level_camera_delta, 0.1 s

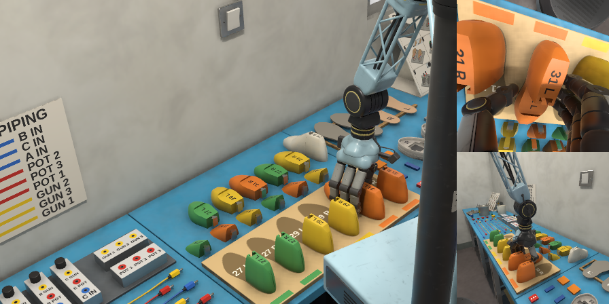R 249 1024 1393, -7 100 -5, -62 -8 -78, 66, tips 0 -40 176, 30 50 178, 0 49 180, -30 49 180. Camera 1067, -5 53 85, 100 9 0

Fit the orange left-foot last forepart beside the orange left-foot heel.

R500500500500500500512t500492499i500500500m500502499r500503499
